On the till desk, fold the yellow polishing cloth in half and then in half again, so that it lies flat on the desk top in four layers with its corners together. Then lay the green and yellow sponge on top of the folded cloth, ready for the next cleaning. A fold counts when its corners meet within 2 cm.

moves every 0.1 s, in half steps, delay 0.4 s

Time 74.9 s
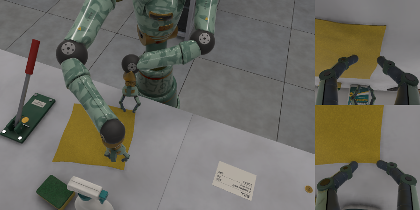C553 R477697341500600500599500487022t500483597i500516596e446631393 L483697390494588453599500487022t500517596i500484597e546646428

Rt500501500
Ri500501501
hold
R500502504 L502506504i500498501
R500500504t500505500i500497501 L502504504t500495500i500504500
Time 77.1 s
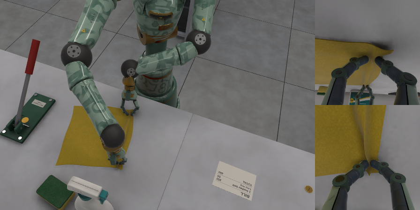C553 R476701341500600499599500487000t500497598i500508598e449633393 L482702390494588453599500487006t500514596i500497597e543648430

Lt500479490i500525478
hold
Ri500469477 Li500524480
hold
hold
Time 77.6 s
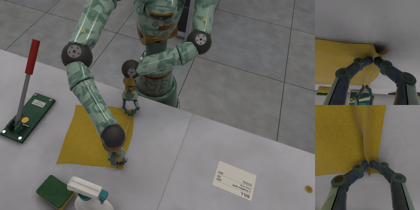C553 R477702341500600500599500487000t500497597i500507597e449633392 L483702390494588453599500487000t500512595i500502595e543648430

R500488504 L502488502
R504470504 L506470502502502500500e511484485
R514446499500504500500 L522446497504506500500t500484493i500521484e532472476
R526430498500510500500 L542430493508508497500t500490496i500514491e550464475
R534424496500514500500 L557426490512512497500t500492497i500511493e561460476
R538428494500514500500 L563430490514514497500i500512493
R542432493500514500500 L565432488514516497500
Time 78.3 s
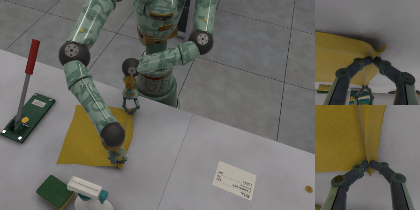C553 R477698341500600500599500487000t500497597i500507597e448632393 L484698390494589454599500486000t500512595i500502595e545647429

R542434493500516500500 L565432486514516495500
R540432493500516500500 L565432488514514495500
R540430493500514500500 L563432488514512497500
R540426493500510500500 L559428488512510497500
R538422494500508500500 L553424490510510497500
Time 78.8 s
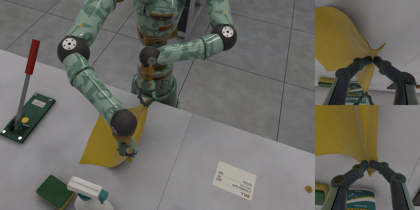C553 R487679339500600500597500474000t500497597i500507597e449625390 L499680386491593465596499474000t500512596i500501596e561637423

R534418494500506500500 L546418493
R532416494e539460485 L538416496502504500500
R526426494498502500500e535462488 L530426496
R520442497e528466492 L522442499
R510466499e522484495 L512466501
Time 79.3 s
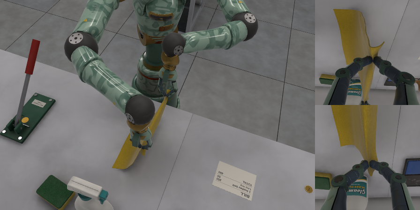C553 R497660336500600500593500464000t500497597i500507597e456619386 L515661383491597476593500464000t500512596i500501596e573625422

Re514496497
R500498504
hold
hold
R485512509 L487512509
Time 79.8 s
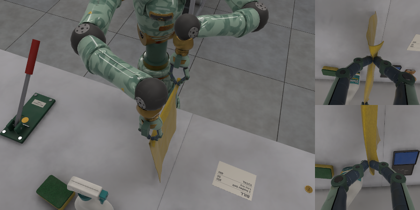C553 R502646334500600499593500463000t500497597i500507597e462610384 L520646381491597477593500463000t500512596i500501596e578616422

R467526516 L469526516
R449544523 L449544523494500502500
R440558528 L440560528490500507500
R436566528 L438568530489500509500t500489496i500515491
R438568528 L440568530487500511500t500487495i500517488
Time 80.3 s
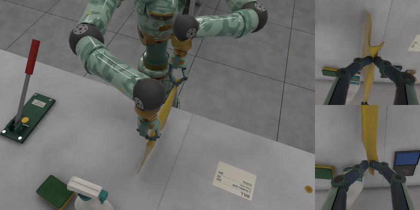C553 R500648335500600499593500463000t500497597i500507597e460611384 L518648382491597477593500463000t500512596i500501596e577617422

R438568528 L440568530487500511500t500489495i500515490
R438568528 L438568530487500511500t500487494i500518487
R438568528 L438568530487500511500t500485493i500520485e460544507
R440566528 L442566528487500509500t500483491i500522482
R449556523 L450558525489500509500t500481490i500524479
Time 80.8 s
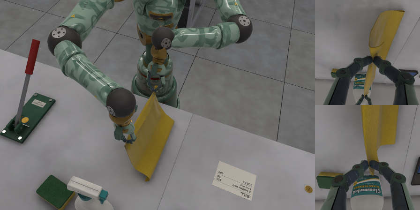C553 R483664341500600499593499463000t500497597i500507597e444618390 L502665388484593468593503463000t500512596i500501596e570627422

R461542519 L461542521490500507500i500525478
R479522511 L481522513t500483492i500522483
L494508506t500489495i500515490
Lt500491497i500512493
hold
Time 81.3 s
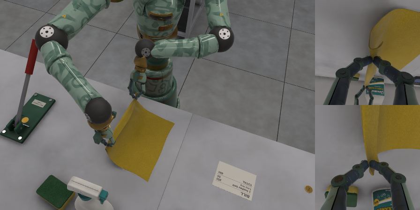C553 R468681348500600499593499463000t500497597i500507597e433623398 L486682395476588458592507462000t500512596i500501596e559639424

Li500513492
R502498502 L504498502
R514502495 L518500493506502496500
R529504484500502500500e533506478 L531504482513502491500
R544508473500504500500e550512469 L548508469521502485500
R554514466500504500500e564516464 L562514462525504480500
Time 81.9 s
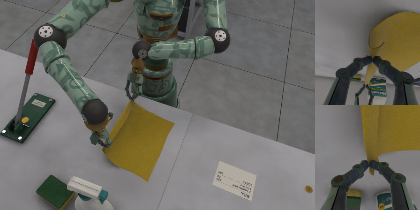C553 R466683348500600499593499463000t500497597i500507597e432623399 L485684396476587457592507462000t500512596i500501596e557641425

R564522464500504500500 L571522459523504482500
R572528463 L575528459517502487500
R576534465 L578534463
R574536469 L574536469
R561528478498502502500 L561530478
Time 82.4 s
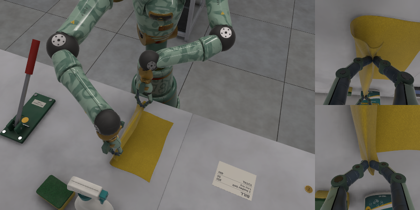C553 R476686341500600500592500461000t500497597i500507597e441625394 L496687388486595472592502460000t500512596i500501596e560638424

R539516487 L541518487
R518506497 L520508497
L506500502
hold
hold
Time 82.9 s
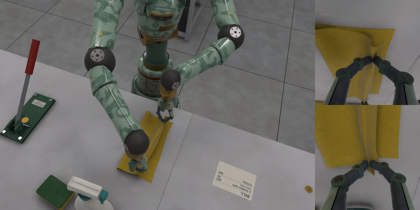C553 R494695333500600500591500459000t500497597i500507597e466632387 L514695379490597477592500460000t500512596i500501596e567638425

R500496504
hold
hold
hold
hold
hold
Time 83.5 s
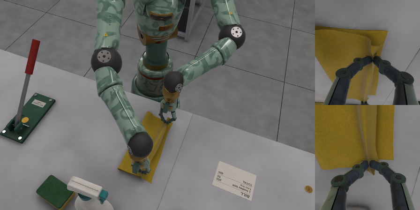C553 R495696332500600500591500459000t500497597i500507597e471632387 L516696379490597477592500460000t500512596i500501596e569638426

R508492499500492500500 L496492502500494500500
R514488495500486500500 L492490503500486500500
R512504499500488500500 L494506504
R504522504 L496524504500496500500
R499524508 L496526504t500489495i500516490
R497518512t500522485i500469478 L496520504t500488495i500517489
R495508510t500514491i500477486 L498510502t500492497i500509494
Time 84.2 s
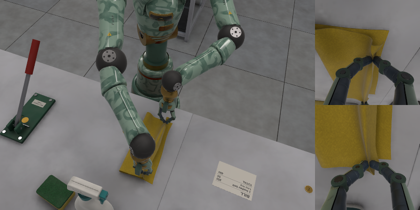C553 R497695331500600500594500465000t500497597i500507597e474632387 L515695378491597477594500465000t500512596i500501596e568638426

Rt500497497i500496496 Lt500501499i500492499
R501496508t500485499i500511499 L500500504t500508500i500480500
Rt500483500i500515500 Lt500510500i500479500
Rt500485500i500516501 Lt500508501i500483501
Rt500494500i500508500 Li500492500
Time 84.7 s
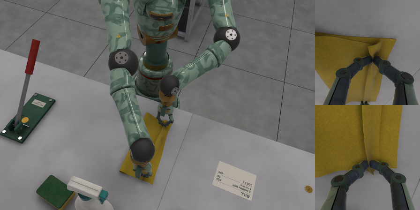C553 R497701331500600500594500466000t500496597i500507597e482634389 L514701378492597477594500466000t500512596i500501596e565641426

Ri500502500
hold
Lt500499500
hold
hold
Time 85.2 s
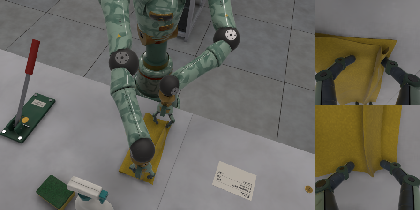C553 R497701331500600500594500466030t500479596i500520596e482634389 L514701379492597477594500466030t500521597i500480596e565641426

hold
R500480506 L502482504
R500466506t500504500i500497500 L502468504t500497500i500504501
R503456514500494500500t500505499i500492498 L506460500500506500500t500494499i500508499
R506456526498486498500t500503500i500497500 L514458495500514498500t500497500i500503501
R502466538498476498500t500507498i500490497 L518466495500524498500t500492498i500510497e515472491
R499478548498468498500t500499501i500501501 L516480497502532498500t500501500i500499500
R497486550496462498500t500499501i500502501 L514488499502538498500
R493490551496462498500e448490507 L514490499502538498500
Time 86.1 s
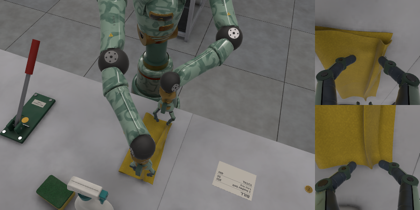C553 R497695331500600500595500468024t500482596i500517596e473632387 L514696378491597477593500464024t500517596i500483597e567639426

R493492551496462498500 L516492499500536498500
R493494551498464498500 L514494499500536498500i500499501
R493494551498464498500 L514496499502538496500
R491496549496462498500 L514496499502538496500
R491496549496462498500 L512496499500536498500
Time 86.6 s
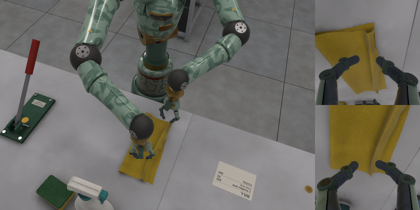C553 R496690342502600497600498496021t500483596i500515596e455629389 L518690377487597481579499439020t500516596i500485596e571633424

R493496549498464500500 L512496501500536498500
R495496548498464500500 L510496501502536498500
R495496548496464498500 L510496501502536498500
R497498548496464498500 L508496501500538498500
R499498546498462498500 L506498502500538498500
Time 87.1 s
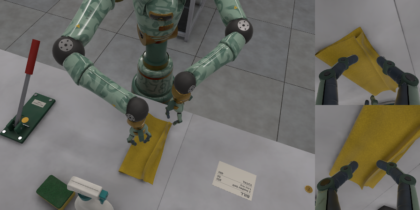C553 R494689355505600495595497530022t500483597i500516597e443628393 L521690376484598487554498416022t500516596i500484597e572632424

R501500546498462498500 L504500502502536498500
R503502546496464498500 L502500504502536496500
R507502546496464498500 L498502506500538496500
R511504543496464500500 L494504506500538498500
R515506543496464500500 L489506509502536498500
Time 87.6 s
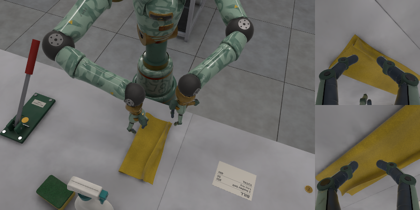C553 R493689367508600494580497560022t500483597i500516597e436626397 L523689376483598494523498403022t500516596i500484597e572630424

R521508543496462498500 L485508511502536498500
R523510541498462498500 L481510511500536498500
R523510539498466498500 L483510511500534498500
R516506525498480500500 L489506509500522498500
R507500510498492500500
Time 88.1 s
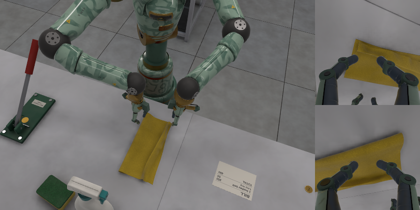C553 R495690378511599494555499583022t500483597i500516597e434627399 L522690376485599501488499401022t500516596i500484597e569630423

hold
R500498502
hold
hold
R500500502
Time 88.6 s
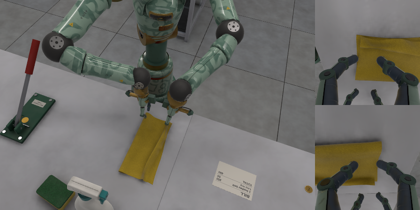C553 R499692385513599495534500594022t500483597i500516597e435629398 L518693378487599504466500406022t500516596i500484597e564631422

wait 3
R495496492502510500500t500499500i500502500
R489494481502520502500
R484492469502530502500e500488496
R484490463502534502500t500499500
R485492461502536502500
R487494461502538502500
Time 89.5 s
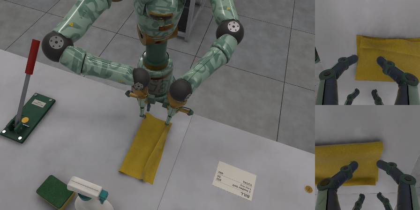C553 R499692384513599495536500593022t500483597i500516597e435629398 L519693378487599504466500406022t500516596i500484597e564631422

R491494458504538502500
R493496458504536502500
R497498458502536500500
R499498460502536502500
R501500460502536502500
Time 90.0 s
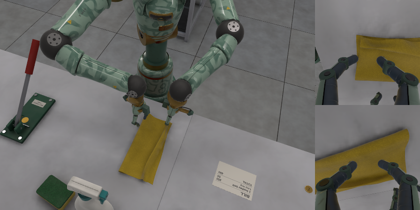C553 R495691374510599494563499578025t500482597i500518597e435627398 L519693378487599504466500406022t500516596i500484597e564631422

R501500458502538502500
R503500456504538502500
R503500456504536502500
R503502458502536502500
R505502458502536502500
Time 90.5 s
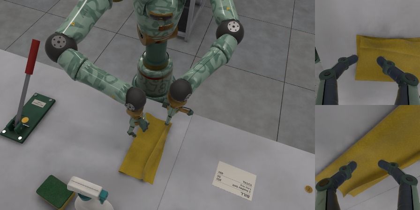C553 R494691362506600494585497552025t500482597i500518597e439628395 L519693378487599504466500406022t500516596i500484597e565631422

R505500458502538502500
R505502458502538502500
R505502458502536502500
R505502456502536502500
R505500456502536502500
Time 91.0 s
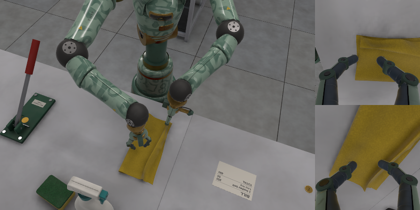C553 R494692350503600496598498520025t500482597i500518597e447630392 L519693378487599504466500406022t500516596i500484597e565631422

R505500460502536502500
R504500468502530500500
R503500480502520500500
R499498492500510502500
hold
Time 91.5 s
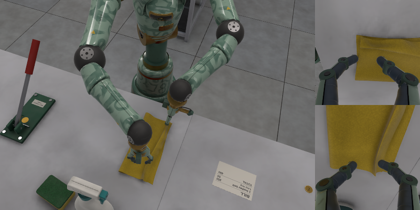C553 R495693337501600498599499486025t500482597i500518597e460631388 L519693378487599504466500406022t500516596i500484597e565631422

hold
R500498506500500500500
hold
hold
hold
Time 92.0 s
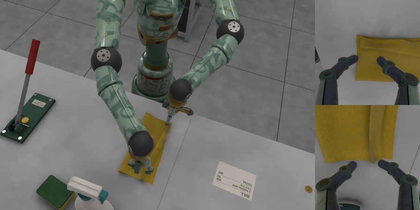C553 R496693331500600500595500470025t500482597i500518597e470631387 L519693378487599504466500406022t500516596i500484597e564631422

hold
R500496506
R501494508
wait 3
R500510506486500505500
R502524506473500510500
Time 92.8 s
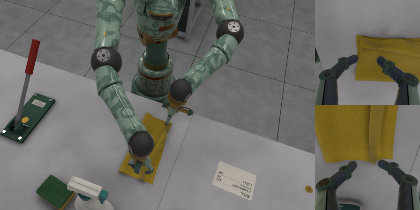C553 R496693332500600500595500470025t500482597i500518597e470631387 L519693378487599504466500406022t500516596i500484597e564631422

R502530506467500510500e476510506
R504530506466500508500
R502522506478500505500
R502514506t500498500i500502500
R504506504
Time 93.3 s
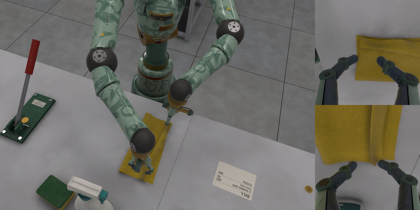C553 R496696332496599490595501470025t500482597i500518597e466632388 L519693378487599504466500406022t500516596i500484597e564631422

R504500502t500496500i500504500
R504498502i500504500
R506498502t500494500i500507500
R506498502i500507500
R506498504t500493499i500509500
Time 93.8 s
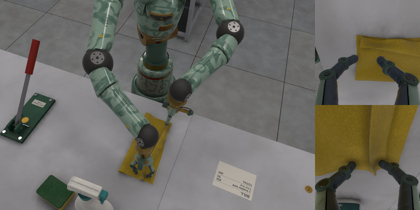C553 R496702332492596475595500470027t500481597i500518597e464634389 L519693378487599504466500406022t500516596i500484597e565631422

R506498504t500494499i500508500
R506498502
Rt500499500
R502496504t500502500i500499500
R500488504t500511500i500485499
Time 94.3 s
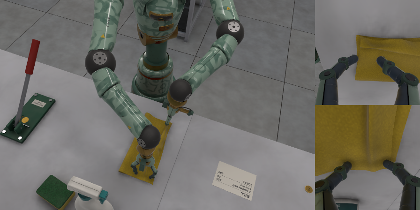C553 R498702331492597475595500470040t500474596i500525596e466635389 L519693378487599504466500406022t500516596i500484597e565631422

R498476504t500518497i500473494
R501462508508500497500t500499500i500500501
R501458510514500495500t500493501i500509501
R501470510
R500486506504500500500
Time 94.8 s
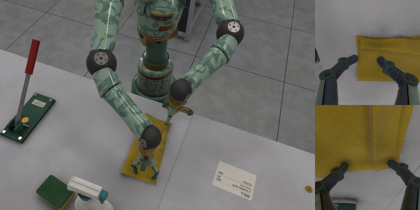C553 R498701331492597475595500470042t500473596i500527596e466634388 L519693378487599504466500406022t500516596i500484597e565631422

hold
hold
hold
hold
hold
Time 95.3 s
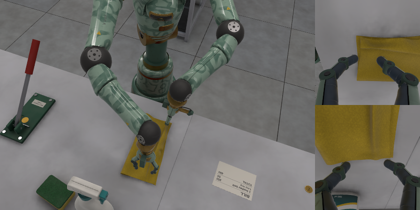C553 R498694332494598481595500470042t500473596i500526597e463631388 L519693378487599504466500406022t500516596i500484597e565631422

R500500502
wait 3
R499496516498490500500t500510500i500490500
R496494528498480500500t500506499i500491499
R495492538500472500500t500504500i500496500
R495492544500466498500t500504500i500495500
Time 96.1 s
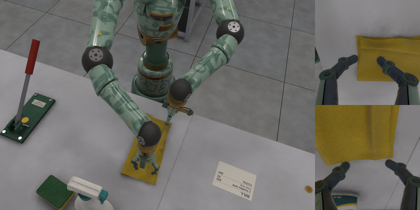C553 R499694332494598482595500470043t500473596i500527597e464631388 L519693378487599504466500406022t500516596i500484597e565631422

R495492548498462498500t500507499i500491498
R495492548498462500500t500504500i500497500
R495494548498462500500t500507498i500490497
R495494548498462500500t500499501i500502502e467486510
R495492546500462500500i500502501
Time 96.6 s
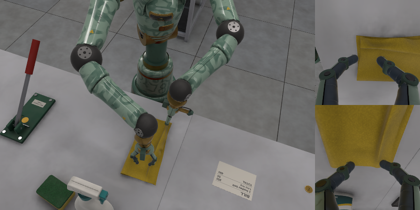C553 R497693339498598480599499489029t500480596i500520596e455630389 L518693378487599504466500406022t500516596i500484597e565631422

R497492546500462500500
R497494548498462500500
R497494548498464498500
R499494546500464498500i500501500 L502498502500500502500
R499496544500462500500
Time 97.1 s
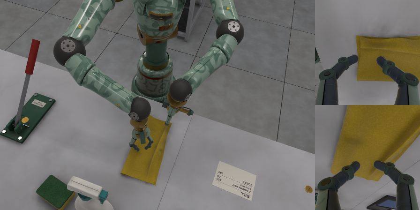C553 R496692351506598480597499524018t500485596i500514596e444627393 L519693378487599504466500406022t500516596i500484597e564631422

R501498544498462500500
R503498546498462500500 L500500504500500502500
R505498546498462500500 L500500504502500504500
R509502544498462500500 L500500502502498504500
R515506543500464500500 L500500500500498504500
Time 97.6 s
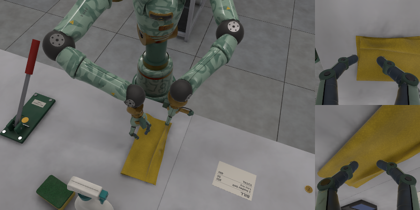C553 R495691363513597482583499556022t500484597i500516597e437626396 L519693378486599504466500406022t500516596i500484597e565631422

R521508543500464500500 L502500500500498506500
R525510540498462498500 L502500500503498508500
R527512538498464498500 L502500500503498508500
R522510531500470500500 L500502502502500506500
R518506523500478500500 L500502502502500504500
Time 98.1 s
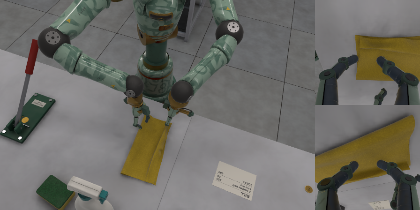C553 R497692374519597487559500581022t500484597i500516597e434625398 L518693378483598506467500406022t500516596i500484597e564632422

R511502513
R505500508
hold
hold
hold
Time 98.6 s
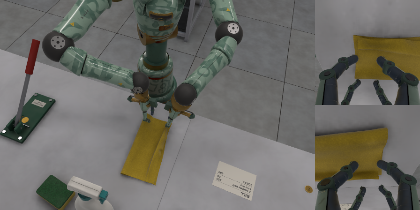C553 R503694382523597492533500594022t500484597i500516597e436628397 L518694377478597508468500405022t500516596i500484597e564633423

hold
hold
R502498500
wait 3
R504510502500496500500 L502512504498496502500
R510522497500494500500 L502528502498494502500
R510524497 L502532502500496500500
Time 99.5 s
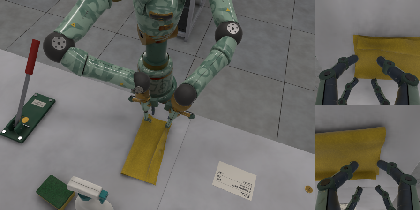C553 R504695382523597492532500595022t500484597i500516597e437628397 L518694377478597508468500405022t500516596i500484597e564633423

R508520499 L500526504
R504516502 L500520504
R500514502 L502514504
R494508504 L502508504
R488500507
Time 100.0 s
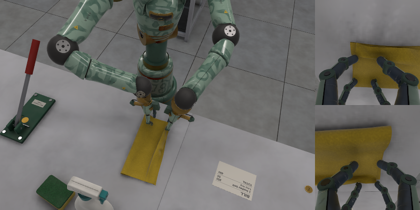C553 R505699381523597493530500595022t500484597i500516597e439630396 L518700377477597507471500404022t500516596i500484597e562636423

R484498507
R482498507 Lt500500501
R483500509
R483500509
R482498507 Lt500501501
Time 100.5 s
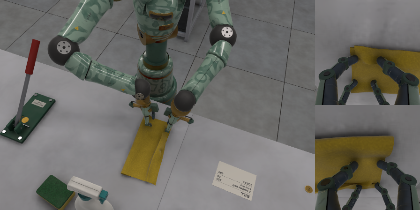C553 R504701382523597493530500595022t500484597i500516596e439631397 L518702377477597507470500404022t500516596i500484597e561637424

R484498507
hold
hold
Lt500502501
R500498502
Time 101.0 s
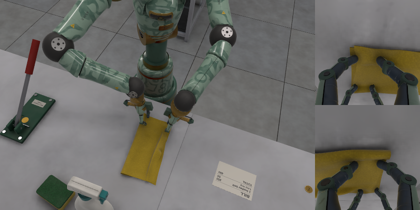C553 R499701383523597493530500595022t500484597i500516596e435630399 L518702377477597507471499404021t500516596i500484597e561637424

Ri500500501
R500500502
R500504502t500506500i500496501 L502502504t500496501i500505500
Ri500495500 Lt500495500
Rt500506500i500495500 Lt500495500i500505500
Rt500506500i500495500 Lt500494500i500505500
Rt500506500i500495500 Lt500495500i500505500
Rt500505500i500495500 Lt500495500i500505500
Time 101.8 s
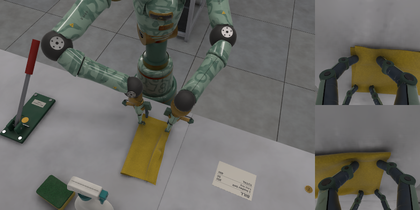C553 R498702384524597493530500595018t500486597i500515597e434629399 L518702377477597507471499404019t500515597i500485597e561637424

Rt500505500i500496500 Lt500495500i500505500
Rt500505500i500496500 Lt500496500i500505500
Rt500505500i500496500 Lt500495500i500506500
Rt500506500i500495500 Lt500501500i500507499
Rt500501499i500494500 Lt500498499i500505498
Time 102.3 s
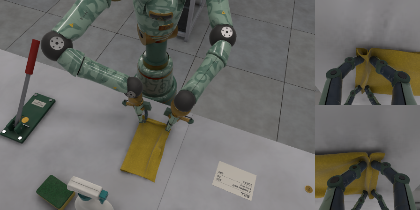C553 R498702384524597493530500595003t500495596i500508596e434629400 L518702377477597507470499404005t500507596i500492597e561637424

R502504504t500504498i500496498 Lt500489495i500516492
Rt500512493i500484492 Lt500482490i500525483
Rt500520488i500475484 Lt500478486i500530477
Rt500524484i500470478
Li500529478
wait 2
R500490504 L502488506
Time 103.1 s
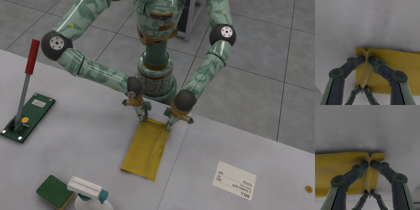C553 R498701383523597493530500595000t500497597i500508597e434629399 L518702377477597507471500404001t500505596i500494597e560637424

R502470504500498502500 L504470506
R506436506500500504500e493470492 L509436507498500496500
R511406507500500506500e495460490 L511406509498500494500t500480487
R517394509503500508500e499460488 L515394511497500492500
R517392511503500510500 L517392513497500490500
R517394511503500510500 L519392513497500492500
R517394511503500508500 L517392511498500494500
